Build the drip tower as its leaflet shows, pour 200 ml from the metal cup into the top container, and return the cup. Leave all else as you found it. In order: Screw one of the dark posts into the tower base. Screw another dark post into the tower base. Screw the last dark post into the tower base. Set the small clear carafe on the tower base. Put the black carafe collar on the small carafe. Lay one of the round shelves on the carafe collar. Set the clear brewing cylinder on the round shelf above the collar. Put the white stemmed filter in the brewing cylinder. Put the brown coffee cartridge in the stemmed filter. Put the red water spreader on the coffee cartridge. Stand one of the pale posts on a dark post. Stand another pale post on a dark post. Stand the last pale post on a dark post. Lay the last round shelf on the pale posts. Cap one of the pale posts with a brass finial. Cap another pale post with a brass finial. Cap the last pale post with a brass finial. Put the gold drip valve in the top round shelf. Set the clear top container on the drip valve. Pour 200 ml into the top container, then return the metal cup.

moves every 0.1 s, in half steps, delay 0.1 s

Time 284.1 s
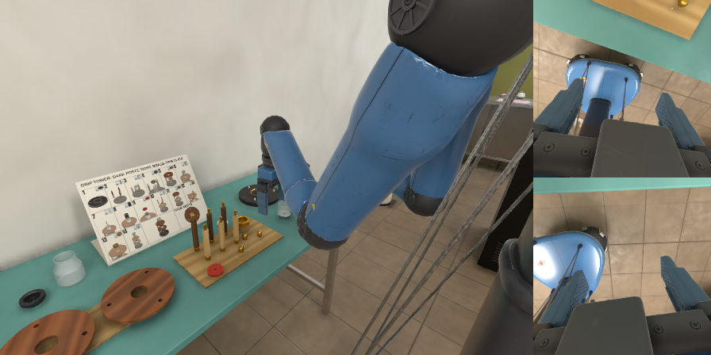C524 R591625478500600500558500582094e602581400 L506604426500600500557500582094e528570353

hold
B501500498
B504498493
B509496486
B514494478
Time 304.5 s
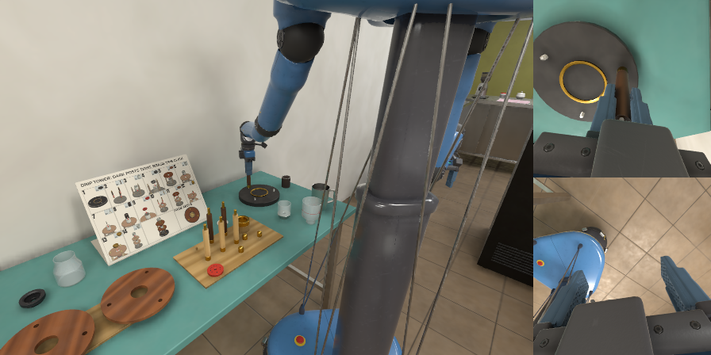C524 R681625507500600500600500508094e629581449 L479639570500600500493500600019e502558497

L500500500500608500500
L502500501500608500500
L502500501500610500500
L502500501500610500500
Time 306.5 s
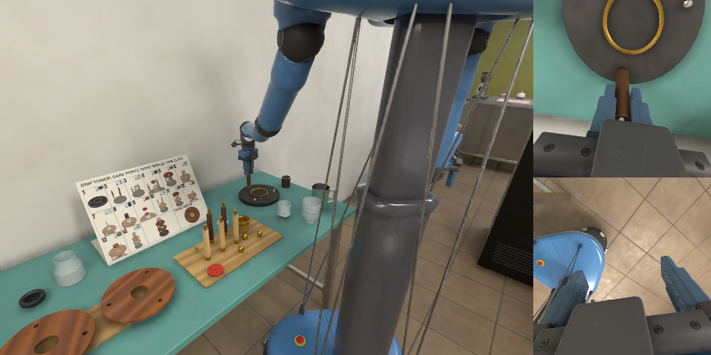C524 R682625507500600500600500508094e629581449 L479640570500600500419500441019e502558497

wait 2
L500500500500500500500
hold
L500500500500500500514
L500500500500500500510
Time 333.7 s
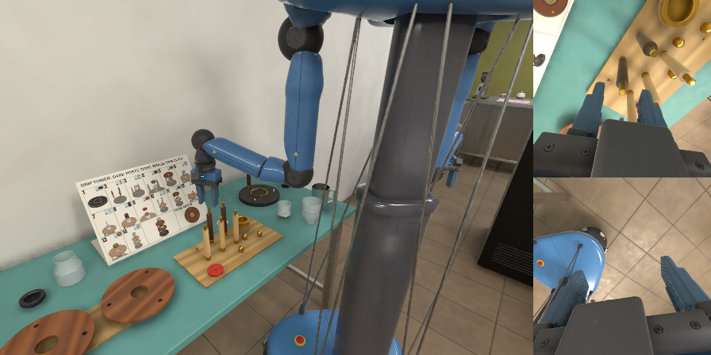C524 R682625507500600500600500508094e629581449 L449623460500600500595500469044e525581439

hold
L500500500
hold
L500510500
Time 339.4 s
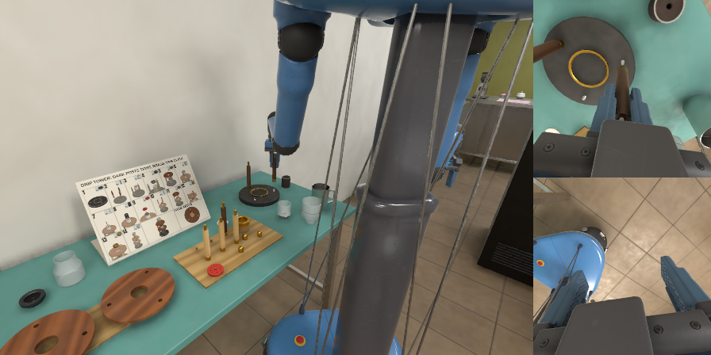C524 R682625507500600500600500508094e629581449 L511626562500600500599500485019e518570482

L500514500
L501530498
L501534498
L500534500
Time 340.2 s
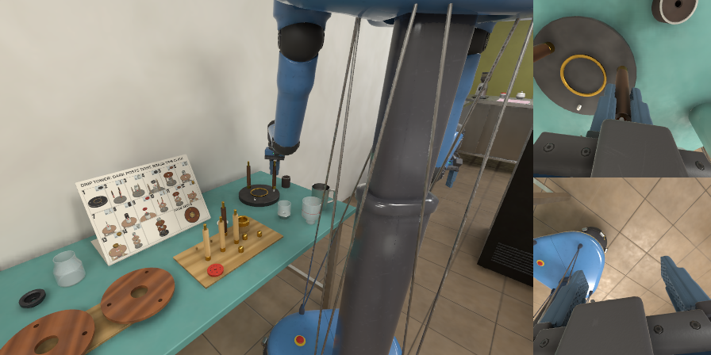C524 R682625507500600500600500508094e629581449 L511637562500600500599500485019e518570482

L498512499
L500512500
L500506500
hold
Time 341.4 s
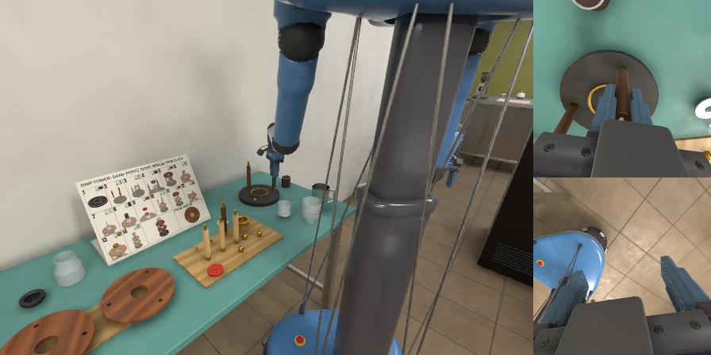C524 R682625507500600500600500508094e629581449 L511639562500600500524500403019e518570483

L501506503500610500500
L501506503500612500500
L501506503500612500500
L501506503500610500500
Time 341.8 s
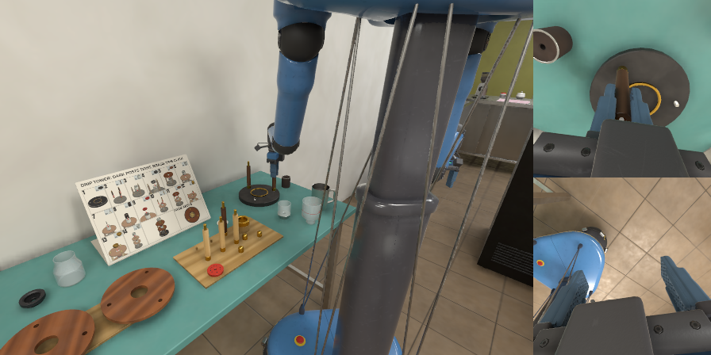C524 R682625507500600500600500508094e629581449 L511639562500600500445500417019e518570483

L503506503500602500515
L503506503500564500510
L503506503500524500500
hold
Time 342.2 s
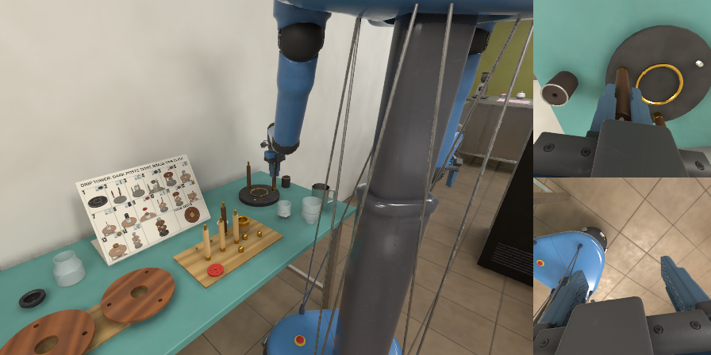C524 R681625507500600500600500508094e629581449 L511639562500600500412500453024e518570483

hold
hold
L498498499500494500500
L499498497500456500500
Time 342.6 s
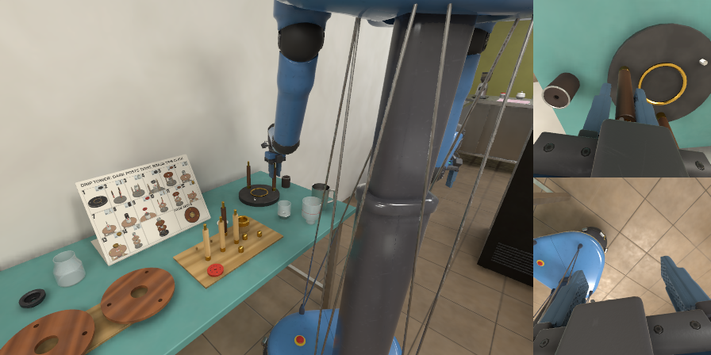C524 R682625507500600500600500508094e629581449 L512640562500600500413500451029e518570483

L499498497500414500500
L500500500500398500500
L500500500500396500500
L500500500500394500500
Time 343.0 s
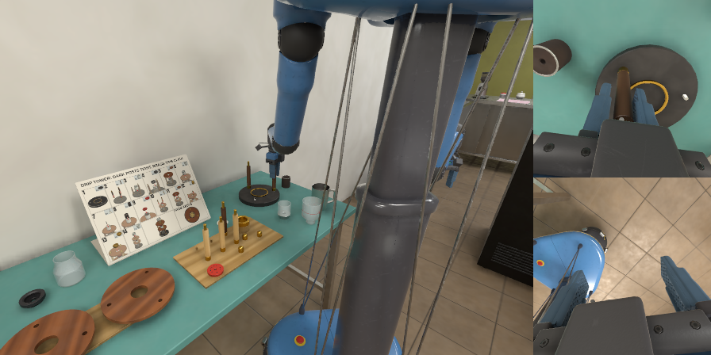C524 R682625507500600500600500508094e629581449 L512639562500600500466500406029e518570483

L500500500500394500500
L500500500500394500500
L500498500500394500500
L500498500500394500500
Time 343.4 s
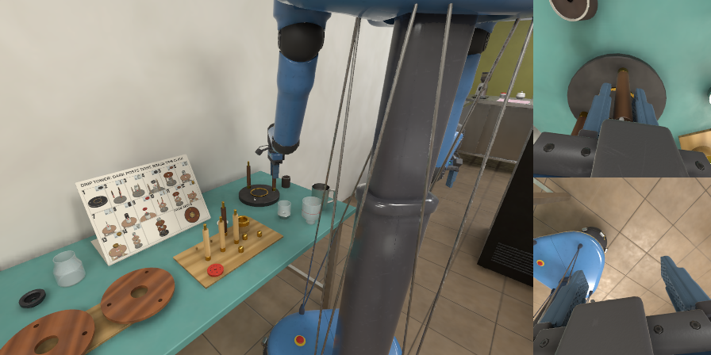C524 R682625507500600500600500508094e629581449 L512639562500600500545500411029e518570483

L500500500500394500500
L499500497500394500500
L499500497500396500500
L500500500500394500500
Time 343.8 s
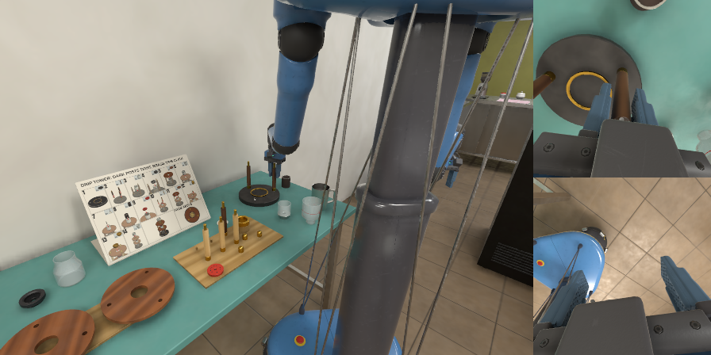C524 R682625507500600500600500508094e629581449 L511639562500600500596500470029e518570483

L500500500500394500500
L500498500500394500500
L500500500500396500500
L500500500500394500500
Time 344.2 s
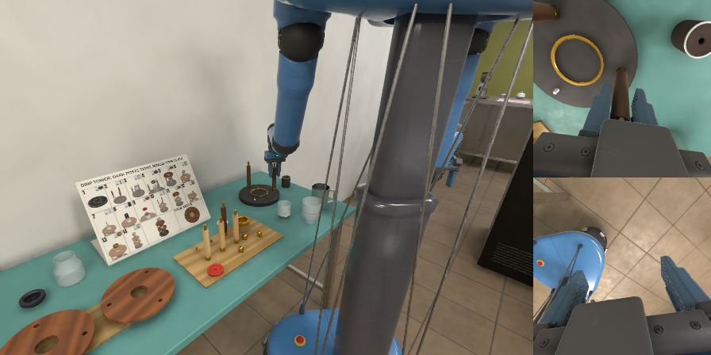C524 R682625507500600500600500508094e629581449 L511639562500600500587500549029e518570483

L500500500500394500500
L500498500500394500500
L501498498500396500500
L501500498500396500500
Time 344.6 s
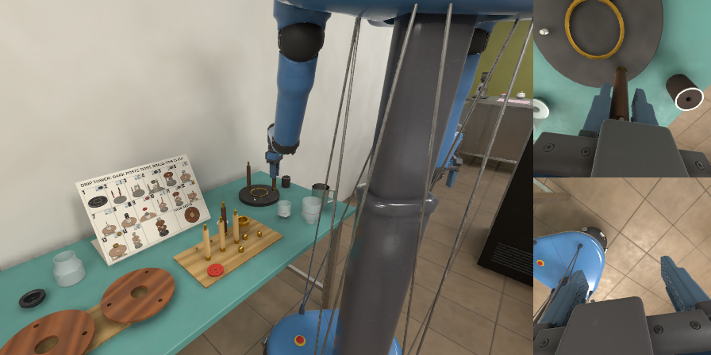C524 R682625507500600500600500508094e629581449 L511639562500600500525500597029e518570483

L500500500500394500500
L500500500500394500500
L498500499500394500500
L498500499500394500500
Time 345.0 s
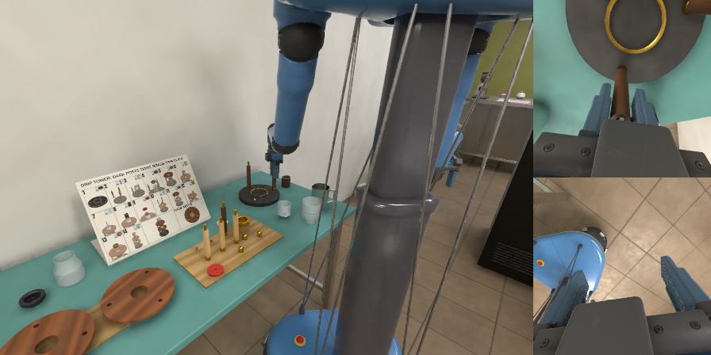C524 R682625507500600500600500508094e629581449 L511640562500600499447501585029e518570483

L500498500502394501500
L500498500502394501500
L501500498500402500500
L500500500500440500500
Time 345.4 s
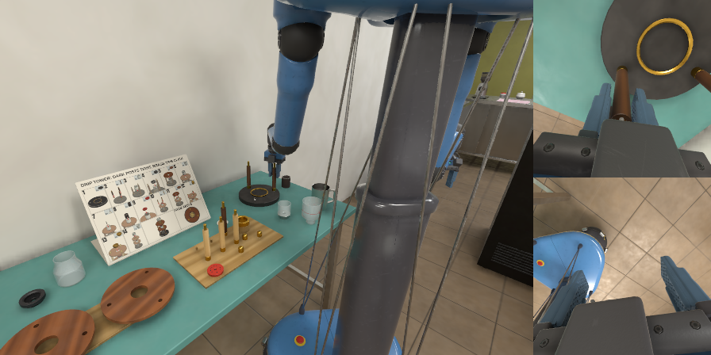C524 R682625507500600500600500508094e629581449 L511639562500600500403500523029e518570483

L500500500500480500500
hold
L500500500500500500471
hold
hold
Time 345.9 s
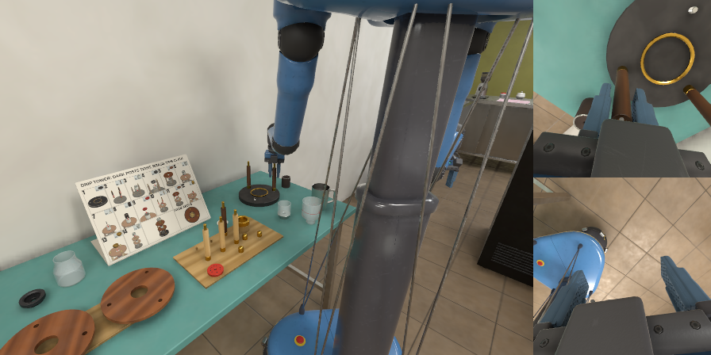C524 R682625507500600500600500508094e629581449 L511640562500600500401500513028e518570483

hold
L500498500500508500500
L500498500500546500500
L500498500500588500500
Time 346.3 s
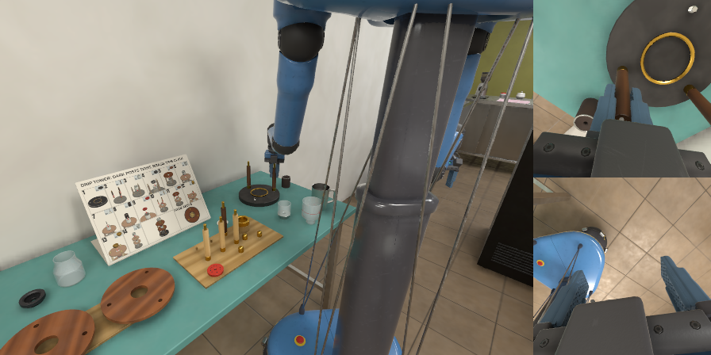C524 R682625507500600500600500508094e629581449 L511640562500600500402500521019e518570483

L500498500500606500500
L500498500500610500500
L500498500500610500500
L500500500500608500500
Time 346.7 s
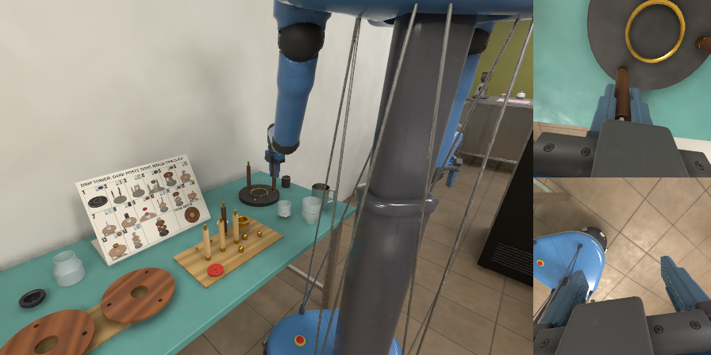C524 R682625507500600500600500508094e629581449 L512640562500600500447500584019e518570483

L500500500500608500500
L499500502500610500500
L499500502500610500500
L499500502500610500500
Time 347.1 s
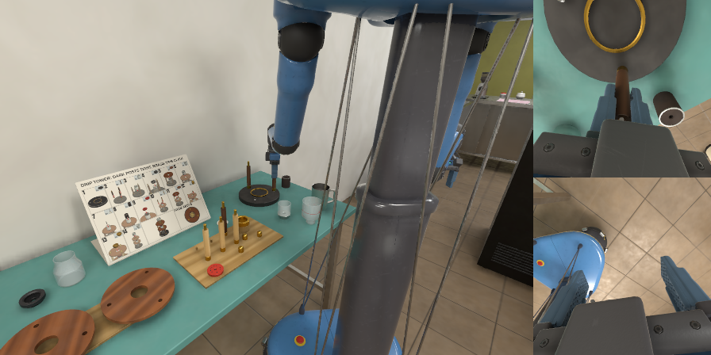C524 R682625507500600500600500508094e629581449 L512640562500600500527500596019e518570483

L499500502500610500500
L498500504500608500500
L498500504500608500500
L498500504500610500500
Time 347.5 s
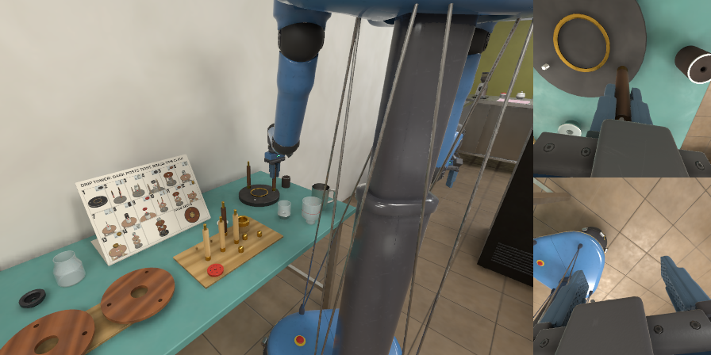C524 R682625507500600500600500508094e629581449 L511640561500600500589500545019e518570483

L500500504500610500500
L500500504500608500500
L500500504500608500500
L500500504500610500500
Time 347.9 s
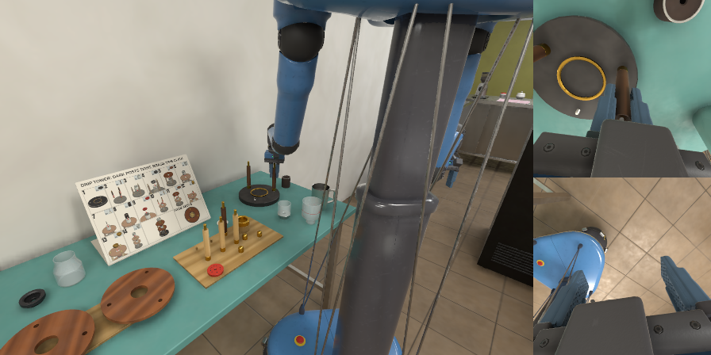C524 R681625507500600500600500508094e629581449 L511640561500600500593500464019e518570483

L503500503500610500500
L503500503500610500500
L503500503500610500500
L503500503500610500500
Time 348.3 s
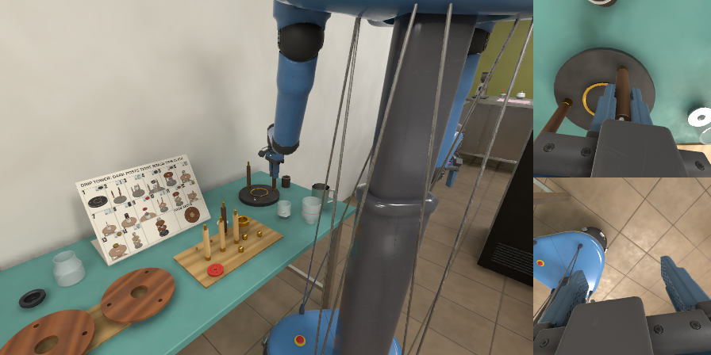C524 R681625507500600500600500508094e629581449 L511640562500600500536500407019e518570483

L503500503500610500500
L504500502500610500500
L504500502500608500500
L504500502500608500500
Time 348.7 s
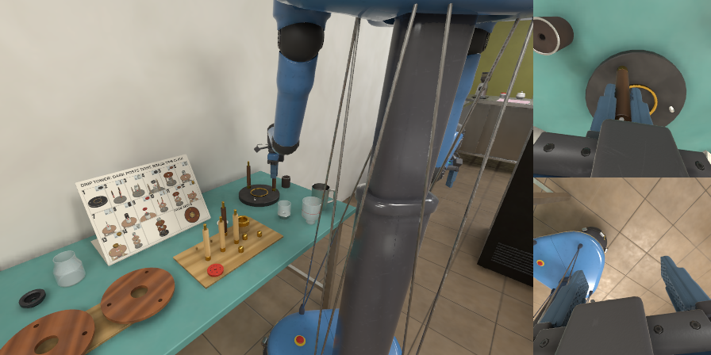C524 R681625507500600500600500508094e629581449 L511640562500600500455500411019e518570483

L502500501500610500500
L502500501500602500500
L502500501500562500500
L503500499500522500500
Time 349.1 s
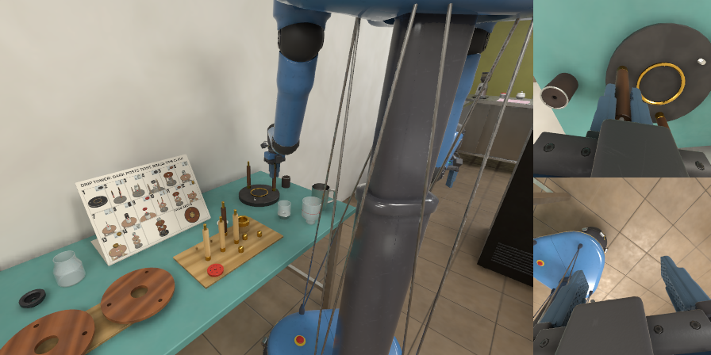C524 R682625507500600500600500508094e629581449 L511640562500600500406500467019e518570483

hold
hold
L503500499500500500514
L502500501500500500510
hold
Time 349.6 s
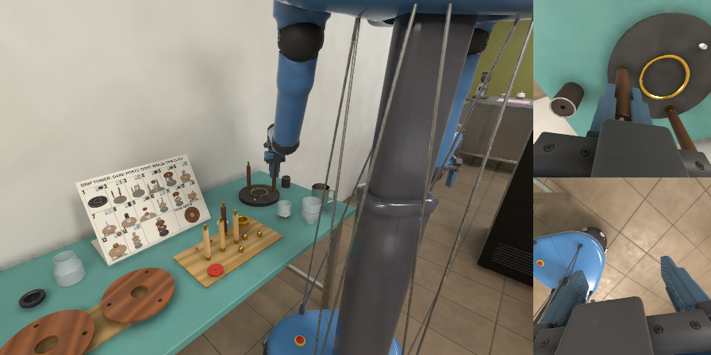C524 R681625507500600500600500508094e629581449 L511640562500600500404500471019e518570483

hold
hold
hold
L499498497500490500500
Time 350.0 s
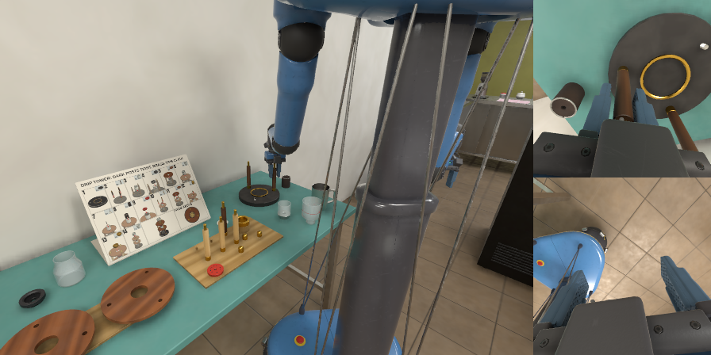C524 R682625507500600500600500508094e629581449 L512640562500600500404500471029e518570483

L499498497500452500500
L500500500500412500500
L500500500500396500500
L500500500500392500500
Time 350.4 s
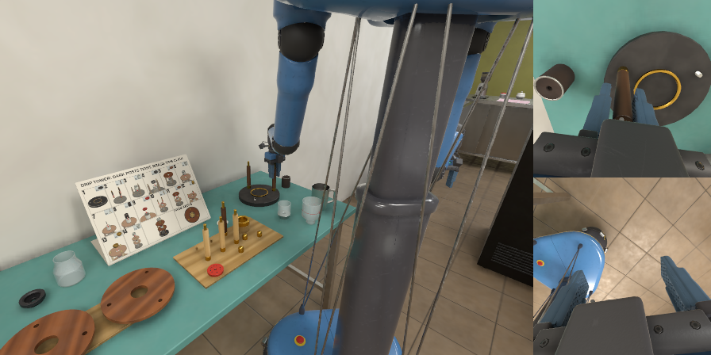C524 R682625507500600500600500508094e629581449 L511640562500600500434500425029e518570483

L500500500500390500500
L500500500500390500500
L500498500500390500500
L500498500500392500500
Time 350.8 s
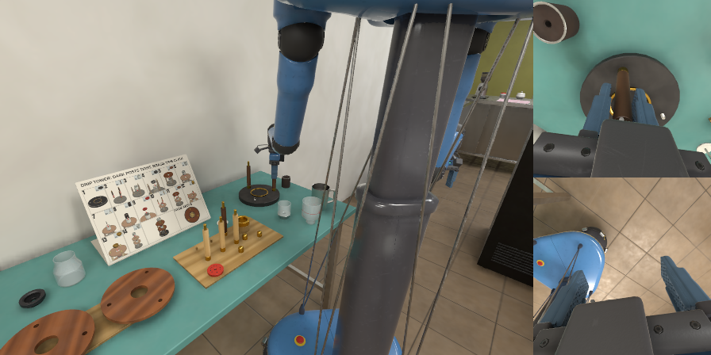C524 R682625507500600500600500508094e629581449 L511640562500600500512500401029e518570483

L500500500500392500500
L500500500500390500500
L500498500500390500500
L500498500500390500500
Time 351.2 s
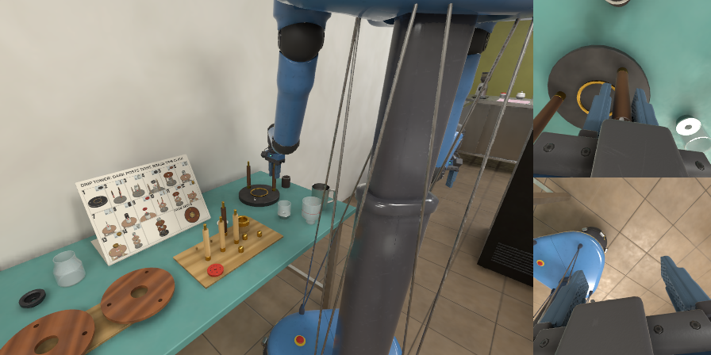C524 R682625507500600500600500508094e629581449 L511640562500600500581500442029e518570483

L498500499500390500500
L499500497500392500500
L501500498500392500500
L500500500500392500500
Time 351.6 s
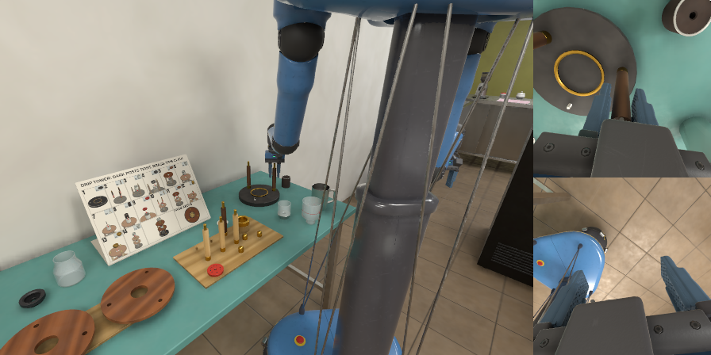C524 R682625507500600500600500508094e629581449 L511640562500600500598500522029e518570483

L500500500500392500500
L500498500500390500500
L500500500500390500500
L500500500500392500500
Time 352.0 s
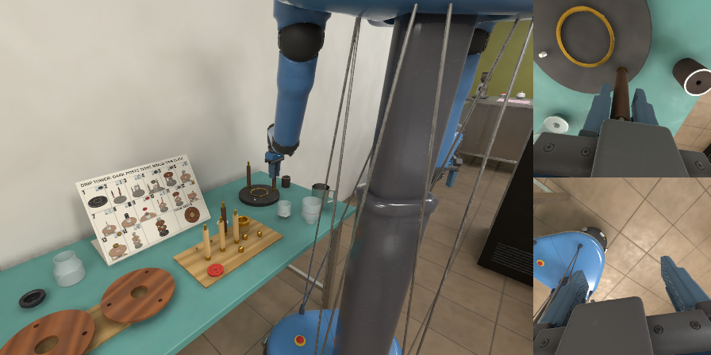C524 R682625507500600500600500508094e629581449 L511640562500600500550500587029e518570483

L500500500500390500500
L500498500502390501500
L500498500502392501500
L501500498500390500500
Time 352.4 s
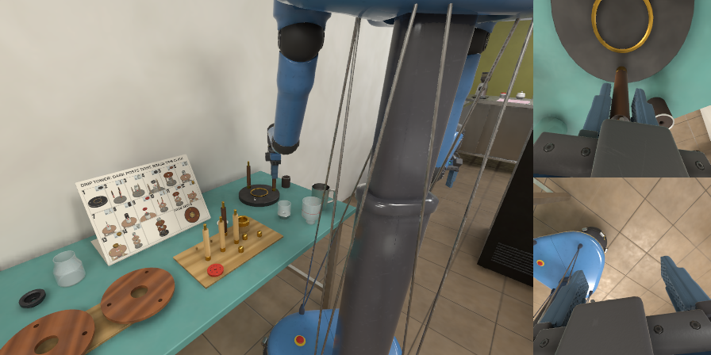C524 R682625507500600500600500508094e629581449 L511640562500600500469500595029e518570483

L500500500500390500500
L500500500500392500500
L500500500500392500500
L500500500500398500500
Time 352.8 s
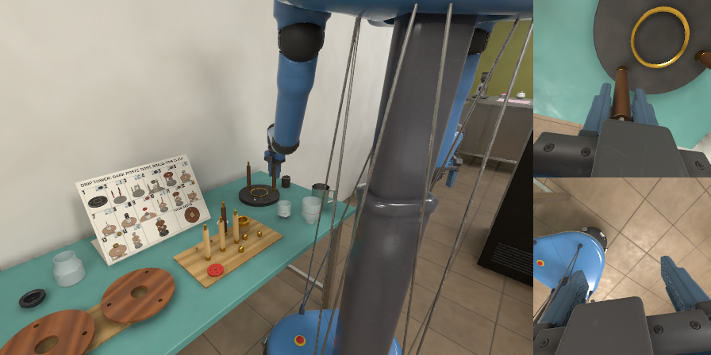C524 R682625507500600500600500508094e629581449 L511640562500600500409500541029e518570483

L500498500500436500500
L500498500500478500500
hold
L500500500500500500471
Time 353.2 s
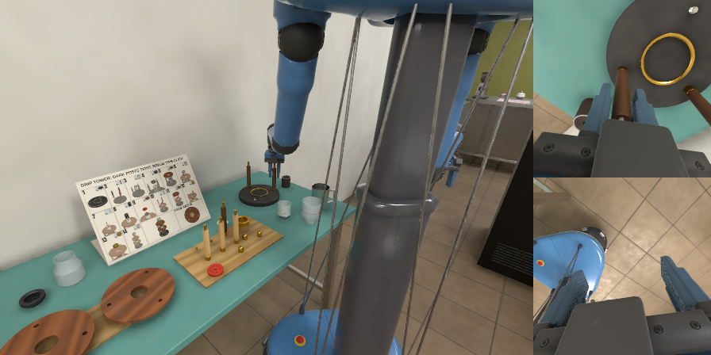C524 R682625507500600500600500508094e629581449 L511640562500600500401500513029e518570483

hold
hold
hold
hold
hold
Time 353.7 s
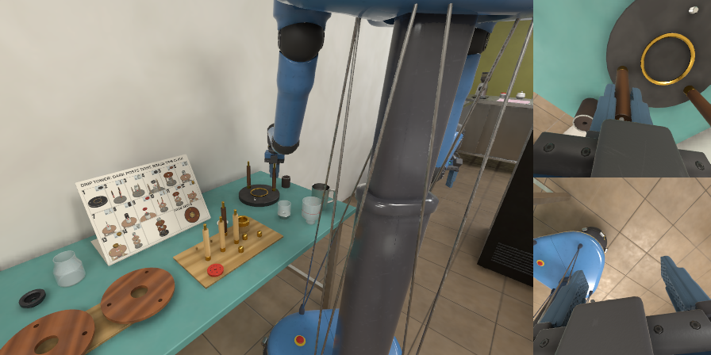C524 R682625507500600500600500508094e629581449 L511640562500600500401500513019e518570483

L501500498500508500500
L501500498500548500500
L500500500500588500500
L500500500500604500500
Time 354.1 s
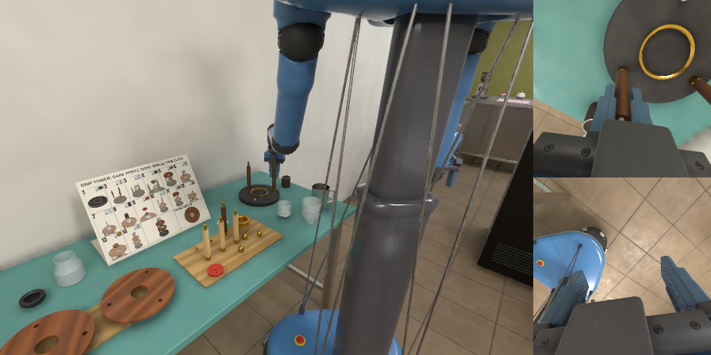C524 R682625507500600500600500508094e629581449 L511640562500600500412500547019e518570483

L500500500500608500500
L500500500500610500500
L500500500500610500500
L498500499500608500500
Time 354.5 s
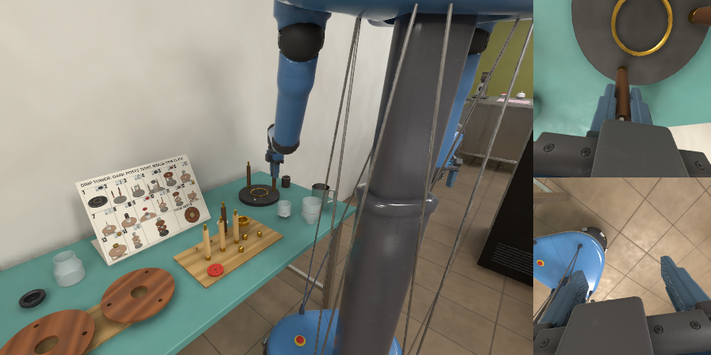C524 R682625507500600500600500508094e629581449 L512640562500600500475500597019e518570483

L497500501500610500500
L499500502500610500500
L499500502500608500500
L498500504500610500500
